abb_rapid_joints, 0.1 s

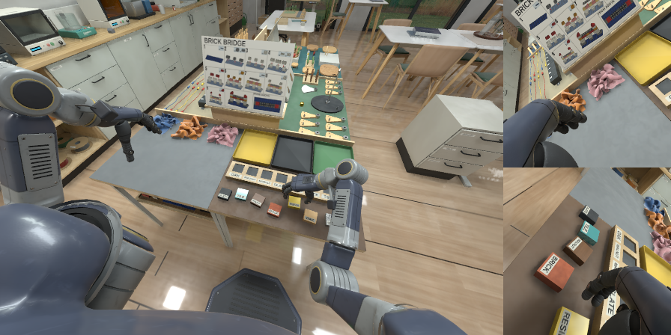R joints -19 26 20 86 29 -104 -75, 462 -67 52, 0 0 -100, 11 99 0, 66, tips 15 7 125, 24 87 126, 6 88 125, -10 40 66, -22 39 59. L joints -95 -67 141 113 74 -108 8, 367 409 318, 0 0 -100, -100 0 0, 96, tips 15 12 123, 21 -106 124, 4 -106 125, -13 -107 122, -28 -104 102. Torso joints 534. Base. Head 15 51. Camera 106 22 649, 60 16 -78, 26 -97 0
T_ROB_R: MoveAbsJ [-18.7,26.4,20.2,85.6,28.9,-103.8,-74.6], vmax, fine, tool0;
T_ROB_R: g_MoveTo 65.7;
T_ROB_R: Set_thumb [14.9,6.8,124.8];
T_ROB_R: Set_index [23.6,87.5,125.5];
T_ROB_R: Set_middle [6.1,87.6,125.3];
T_ROB_R: Set_ring [-9.6,40.0,66.0];
T_ROB_R: Set_little [-21.5,39.2,59.4];
T_ROB_L: MoveAbsJ [-94.6,-66.5,141.4,113.3,74.2,-108.2,7.5], vmax, fine, tool0;
T_ROB_L: g_MoveTo 96.0;
T_ROB_L: Set_thumb [15.0,12.0,123.1];
T_ROB_L: Set_index [21.1,-105.7,124.2];
T_ROB_L: Set_middle [4.0,-106.2,125.3];
T_ROB_L: Set_ring [-12.6,-106.9,121.5];
T_ROB_L: Set_little [-28.2,-104.4,102.2];
Set_torso [533.6];
Set_base [0.0,0.0,0.0];
Set_head [15.2,51.2];

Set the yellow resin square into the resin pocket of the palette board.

T_ROB_R: MoveAbsJ [-17.2,28.8,18.8,81.8,29.4,-106.2,-79.8], vmax, fine, tool0;
T_ROB_R: g_MoveTo 66.2;
T_ROB_R: Set_thumb [15.0,6.5,124.8];
T_ROB_R: Set_index [23.5,87.7,125.5];
T_ROB_R: Set_middle [6.0,87.9,125.3];
T_ROB_R: Set_ring [-9.7,40.0,66.1];
T_ROB_R: Set_little [-21.1,39.2,58.6];
